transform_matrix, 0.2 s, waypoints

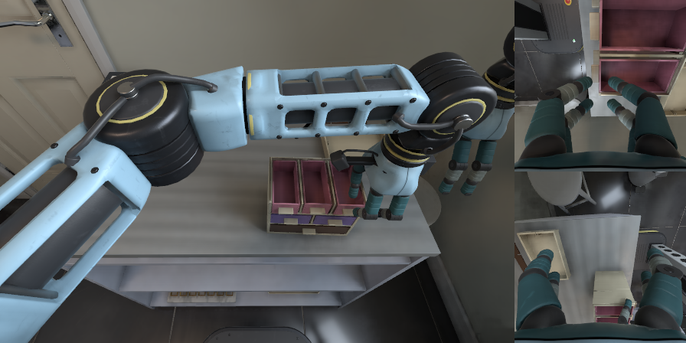R 427 -345 178, 0 0 -100, -100 5 0, 112, tips 19 -71 129, 19 71 129, -19 71 129, -19 -71 129. L 347 -197 149, 0 0 -100, 100 -4 0, 21, tips 19 18 131, 19 -18 131, -19 -19 131, -19 19 131. Base. Head 0 53. Camera 128 -3 528, 60 0 -80, 0 -100 0
right matrix: -0.047 -0.999 0.005 0.427 -0.999 0.047 -0.003 -0.345 0.002 -0.005 -1.000 0.178; gripper: 0.112; thumb: 0.019 -0.071 0.129; index: 0.019 0.071 0.129; middle: -0.019 0.071 0.129; ring: -0.019 -0.071 0.129
left matrix: 0.037 0.999 0.005 0.347 0.999 -0.037 0.002 -0.197 0.002 0.005 -1.000 0.149; gripper: 0.021; thumb: 0.019 0.018 0.131; index: 0.019 -0.018 0.131; middle: -0.019 -0.019 0.131; ring: -0.019 0.019 0.131
base: 0.000 0.000 0.000
head: -0.001 0.920

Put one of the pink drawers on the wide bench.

right matrix: -0.047 -0.999 0.005 0.427 -0.999 0.047 -0.003 -0.346 0.003 -0.005 -1.000 0.178; thumb: 0.019 -0.071 0.128; index: 0.019 0.072 0.128; middle: -0.019 0.071 0.128
left matrix: 0.036 0.999 0.006 0.347 0.999 -0.036 0.002 -0.197 0.002 0.006 -1.000 0.143; thumb: 0.018 0.019 0.131; index: 0.019 -0.019 0.131
